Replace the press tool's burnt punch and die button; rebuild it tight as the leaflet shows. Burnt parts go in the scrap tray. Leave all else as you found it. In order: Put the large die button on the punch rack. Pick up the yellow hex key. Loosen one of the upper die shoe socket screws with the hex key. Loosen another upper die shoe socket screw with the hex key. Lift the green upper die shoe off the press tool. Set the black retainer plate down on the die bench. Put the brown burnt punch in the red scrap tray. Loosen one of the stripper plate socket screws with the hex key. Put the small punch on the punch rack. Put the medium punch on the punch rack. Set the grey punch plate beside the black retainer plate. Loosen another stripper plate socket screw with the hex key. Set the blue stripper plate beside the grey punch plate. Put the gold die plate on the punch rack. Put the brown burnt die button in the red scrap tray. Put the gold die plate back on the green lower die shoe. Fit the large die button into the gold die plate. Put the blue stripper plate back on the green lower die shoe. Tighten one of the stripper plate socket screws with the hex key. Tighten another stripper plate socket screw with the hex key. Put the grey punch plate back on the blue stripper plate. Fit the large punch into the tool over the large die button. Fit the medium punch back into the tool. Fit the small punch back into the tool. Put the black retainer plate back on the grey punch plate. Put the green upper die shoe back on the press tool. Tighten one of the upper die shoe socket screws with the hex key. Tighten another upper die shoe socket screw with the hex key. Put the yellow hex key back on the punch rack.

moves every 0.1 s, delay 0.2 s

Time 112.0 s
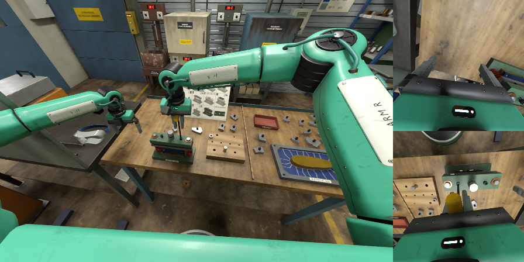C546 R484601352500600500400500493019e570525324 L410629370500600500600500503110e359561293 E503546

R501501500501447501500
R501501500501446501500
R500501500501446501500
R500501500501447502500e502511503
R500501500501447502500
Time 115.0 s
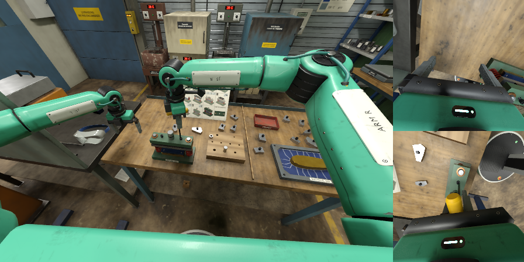C546 R484598352500600500517500401019e573535326 L410629370500600500600500503110e359561293 E503546

R501499499500551500500e495490498
R501499499500551500500
R501499499500551500500
R501499498500551500500
R501499499500552500500e494487496
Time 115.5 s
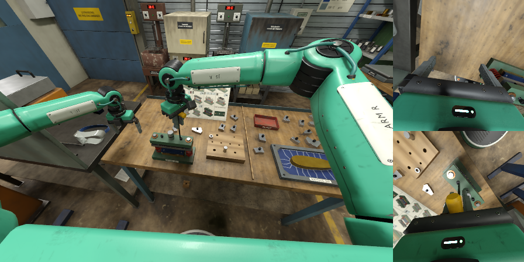C546 R484599352500600501429500429019e572529325 L410629370500600500600500503110e359561293 E503546

R501499498499552499500
R501499498500551500500
R501499499500551500500
R502499499500551500500
R501499499500551500500
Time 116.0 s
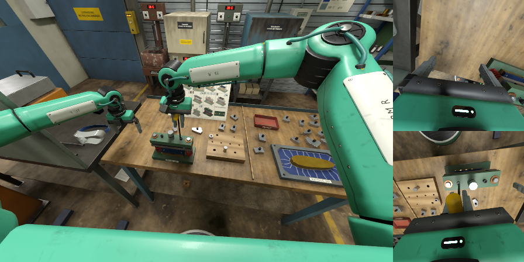C546 R484599352500600501401500517019e570523322 L410629370500600500600500503110e359561293 E503546

R501499498500551500500
R501499498499548500500
R501499498499530500500
R501499499500511500500
R501499500500502500500
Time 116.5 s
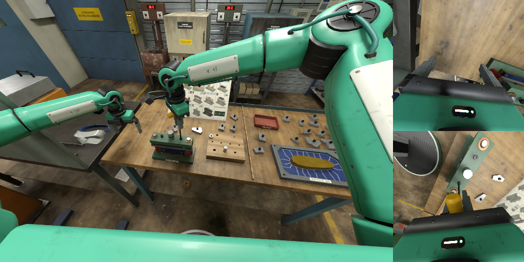C546 R484599352500600500452500588019e568516320 L410629370500600500600500503110e359561293 E503546

hold
hold
R501503498
R501507498
R501506499
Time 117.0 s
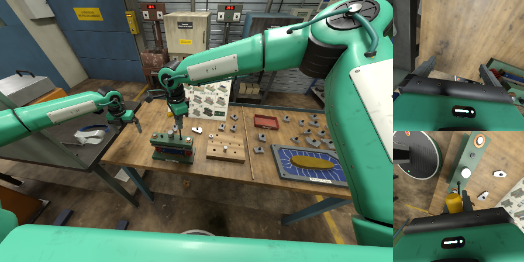C546 R484599352500600500455500589019e567515319 L410629370500600500600500503110e359561293 E503546

R501502499
hold
hold
R501501499500479500500
R501501499500457500500
R501501499500448501500
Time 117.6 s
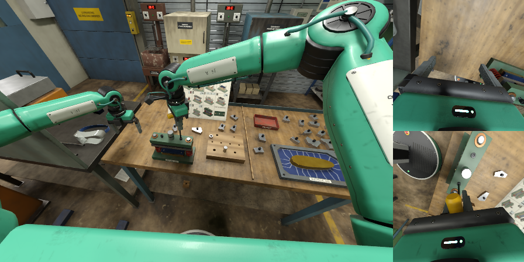C546 R484600352500600500453500588019e567516320 L410629370500600500600500503110e359561293 E503546

R501501499500447501500e505515506
R501501499500446501500
R500501500500446501500
R500501500501447501500
R501501500501447501500
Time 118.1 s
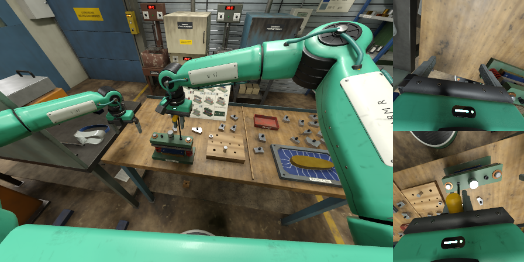C546 R484601352500600500401500512019e569523323 L410629370500600500600500503110e359561293 E503546

R501501500501446501500
R501501500501446501500
R500501500501446501500e502511503
R500501500501447502500
R500501500501447502500
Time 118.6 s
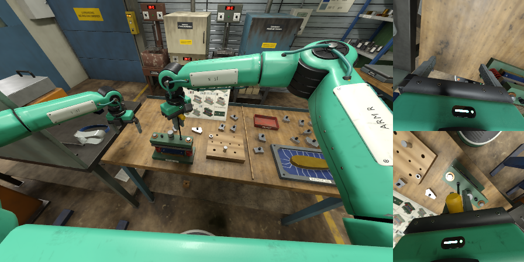C546 R484601352501600500434500425019e571530325 L410629370500600500600500503110e359561293 E503546

R500501500501446502500
R500501500501447502500
R499501500501447502500
R499500499500446501500e500509502
R500500499500446501500
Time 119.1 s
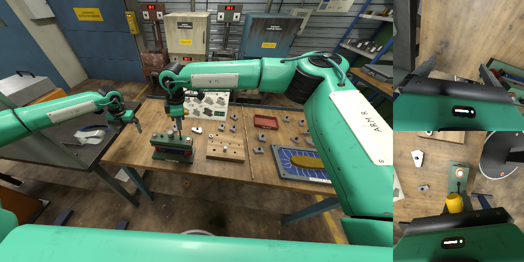C546 R484601352501600500525500403019e572535326 L410629370500600500600500503110e359561293 E503546

R500500498500446501500
R501500498500447502500
R501500498500447501500
R501500498500451501500
R501500499500469500500
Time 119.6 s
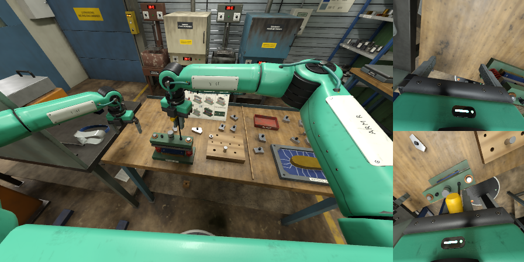C546 R484601352500600501594500467019e573540327 L410629370500600500600500503110e359561293 E503546

R501500499500488500500
hold
hold
R501495499500506500500
R501490499500514500500e497493499
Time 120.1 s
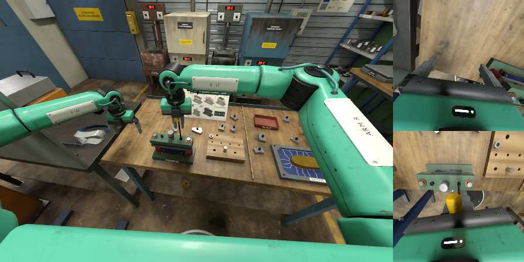C546 R484601352500600501600500504019e574542328 L410629370500600500600500503110e359561293 E503546

R501490498500529500500e498489498
R502495497500543500500
R502499498500550500500
R501499499500552500500
R501499499500552500500
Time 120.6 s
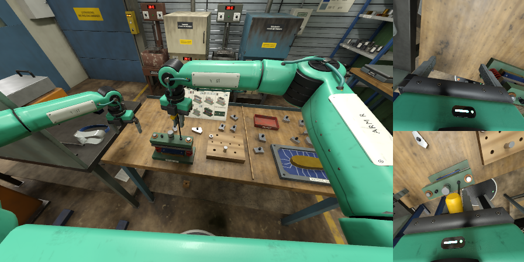C546 R484598352500600501590500456019e574538327 L410629370500600500600500503110e359561293 E503546

R501499498500551500500
R502499498500551500500e498491498
R502499498500551500500
R501499498500551500500
R501499498500551500500
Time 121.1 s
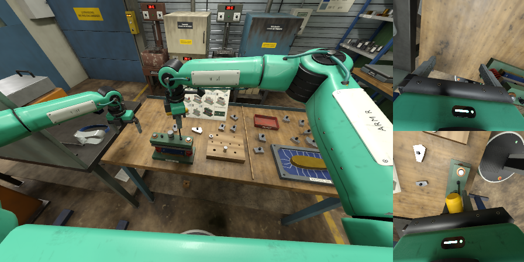C546 R484598352500600501516500401019e573534326 L410629370500600500600500503110e359561293 E503546

R501499499500552500500
R501499499500552500500e496490497
R501499499500551500500
R501499498500551500500
R501500498500551500500
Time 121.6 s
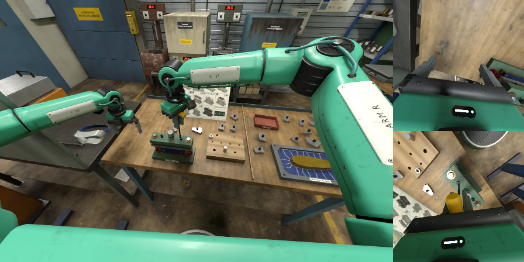C546 R484598352500600500429500430019e572529324 L410629370500600500600500503110e359561293 E503546

R501499499500552500500
R501499499500551500500e493487496
R501499498500551500500
R501499498500551500500
R501499499500552500500
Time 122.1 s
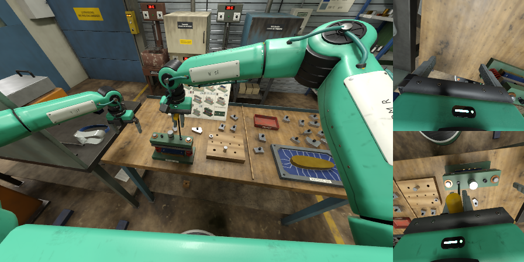C546 R484599352500600501401500517019e570522322 L410629370500600500600500503110e359561293 E503546

R501499499499552500500
R501499499499548500500
R501499499500530499500
R501498499500511500500
R501499498500502500500
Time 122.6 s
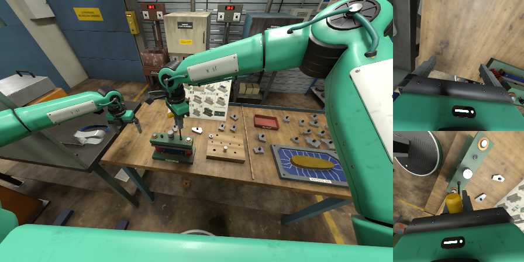C546 R484599352500600500452500588019e567515319 L410629370500600500600500503110e359561293 E503546

hold
hold
R501503499
R501507499
R501506499
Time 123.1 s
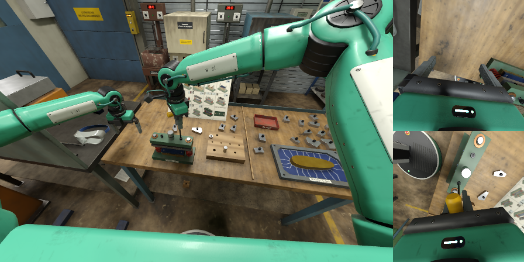C546 R484599352500600500455500589019e566514319 L410629370500600500600500503110e359561293 E503546

R501502498
hold
hold
R501502499500478500500
R501501499500455501500
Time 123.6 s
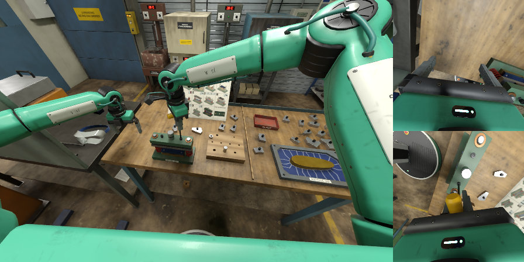C546 R484600352500600501455499589019e566515319 L410629370500600500600500503110e359561293 E503546

R501501500500445501500e506519508
R501501500500444501500
R500501500500444501500
R500501500500443500500
R501501500501444501500
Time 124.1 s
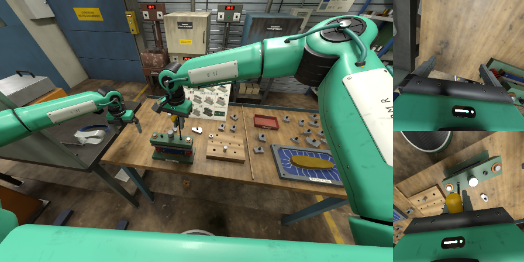C546 R484600352500600500404500528019e569521322 L410629370500600500600500503110e359561293 E503546

R501501500501444501500e503513504
R501501500501444501500
R500501500501444501500
R500501500501443501500
R500501500501443502500
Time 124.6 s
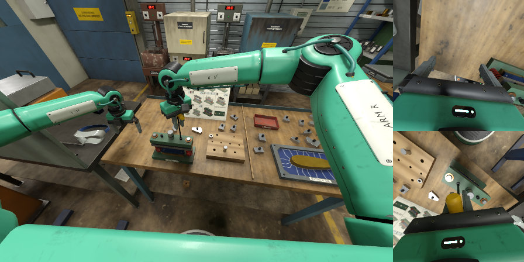C546 R484600352501600500426500432019e571528325 L410629370500600500600500503110e359561294 E503546

R500501500501444502500
R500501500501444502500e502511503
R500501500501444502500
R500501499500444502500
R500501499500443501500
